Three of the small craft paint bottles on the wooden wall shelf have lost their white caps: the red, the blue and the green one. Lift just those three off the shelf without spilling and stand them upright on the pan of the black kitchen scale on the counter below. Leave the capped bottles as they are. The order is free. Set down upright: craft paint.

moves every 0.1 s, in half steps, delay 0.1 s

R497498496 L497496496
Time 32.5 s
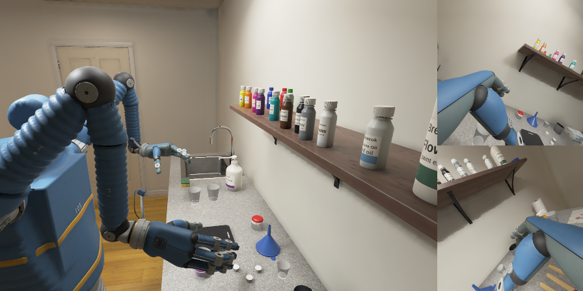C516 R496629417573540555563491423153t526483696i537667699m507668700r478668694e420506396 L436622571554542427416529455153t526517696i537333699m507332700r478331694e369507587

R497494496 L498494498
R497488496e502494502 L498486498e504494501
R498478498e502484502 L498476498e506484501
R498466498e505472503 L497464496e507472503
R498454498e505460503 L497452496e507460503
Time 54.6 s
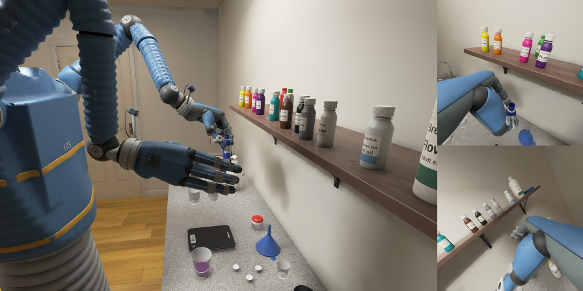C516 R496564416573540555563491423153t526483696i537667699m507668700r478668694e420441397 L510571498549579463439501421015t527455698i529400700m511428602r482431590e399447553

L492646471
L492644471
L492646471e582628471
L490652473e576636474
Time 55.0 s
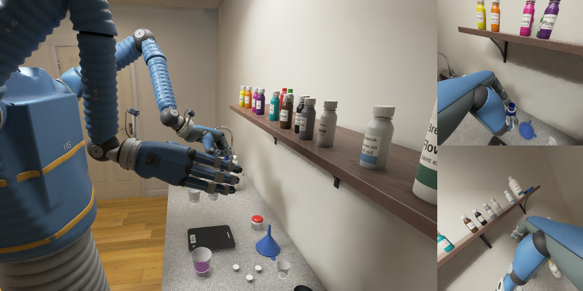C516 R496564416573540555563491423153t526483696i537667699m507668700r478668694e420441397 L510594494548579463439501421015t527455698i529400700m511428602r482431590e413462549

L491656477500498500500
L492656481
L496652480
L499650484
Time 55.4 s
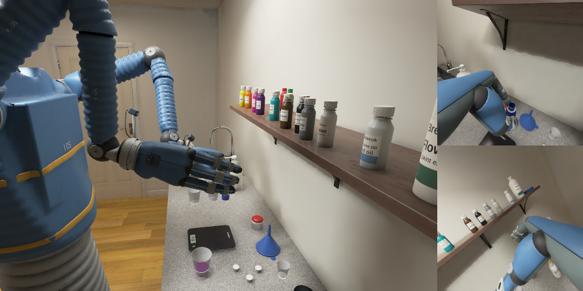C516 R496564416573540555563491423153t526483696i537667699m507668700r478668694e420441396 L509618489548580463439501421015t527455698i529400700m511428602r482431590e423482544

L501650485
L496652491
L493650495
L490640500
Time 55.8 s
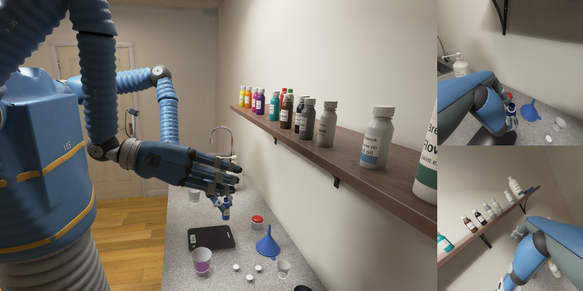C516 R496564416573540555563491423153t526483696i537667699m507668700r478668694e420441396 L510641486548579463439500421015t527455698i529400700m511428602r482431590e430502539

L491622504
L491596506
L493568506
L497538505
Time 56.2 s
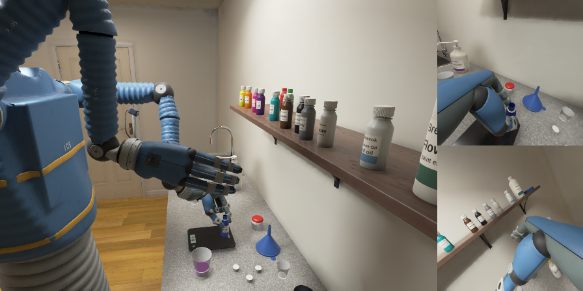C516 R496564416573540555563492423153t526483696i537667699m507668700r478668694e420441396 L509662486548579463439500421015t527455698i529400700m511428602r482431590e432521535

hold
hold
L496498503
hold
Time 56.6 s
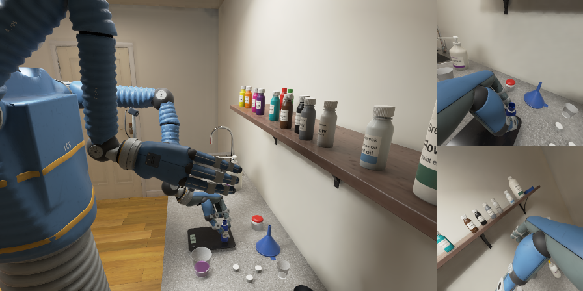C516 R496564416573540555563492423153t526483696i537667699m507668700r478668694e420441396 L509667486549579463439501421015t527455698i529400700m511428602r482431590e432526535

hold
hold
hold
L499496506
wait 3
